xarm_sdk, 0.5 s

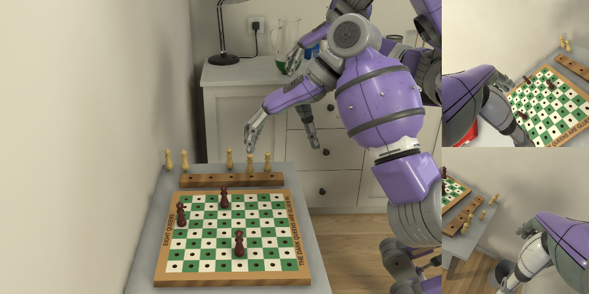R 437 -159 249, 0 0 -100, 100 0 0, 96, tips 15 -12 123, 21 106 124, 4 106 125, -13 107 122. L 521 258 242, 0 0 -100, -100 0 0, 96, tips 15 12 123, 21 -106 124, 4 -106 125, -13 -107 122. Base. Camera 544 912 581, 13 -87 -47, -99 -12 -4
right.set_servo_cartesian([437.4, -158.6, 248.8, 180.0, 0.0, 89.9])
right.set_gripper_position(850)
right.move_thumb(14.9, -12.0, 123.1)
right.move_index(21.1, 105.6, 124.2)
right.move_middle(3.9, 106.2, 125.3)
right.move_ring(-12.6, 106.7, 121.6)
left.set_servo_cartesian([521.4, 257.7, 241.5, -179.9, 0.0, -90.0])
left.set_gripper_position(850)
left.move_thumb(15.0, 12.0, 123.1)
left.move_index(21.1, -105.7, 124.2)
left.move_middle(4.0, -106.2, 125.3)
left.move_ring(-12.6, -106.9, 121.5)
base.move(0.0, 0.0, 0.0)

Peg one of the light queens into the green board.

right.set_servo_cartesian([437.6, -158.5, 248.5, 180.0, 0.0, 90.0])
left.set_servo_cartesian([521.6, 257.7, 241.3, -180.0, 0.0, -90.0])
base.move(44.6, 0.0, 0.0)
